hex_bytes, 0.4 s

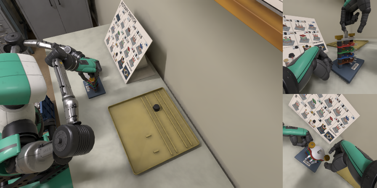R -232 666 567, 1 100 0, 83 0 55, 22, tips 15 21 125, 15 72 125, 7 44 74, -10 40 66, -21 40 60. L -240 784 669, 39 67 -64, -87 50 0, 0, tips 21 -44 80, 17 -48 124, 6 -43 74, -10 -40 67, -22 -39 60. Base. Camera 806, 2 82 58, 100 -2 0

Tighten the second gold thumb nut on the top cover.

7FA7F67E28147F7747C74800800800800800800800800800800800800800800800800800800800800800FFF800800800800800800800800800800800800800800800800800800
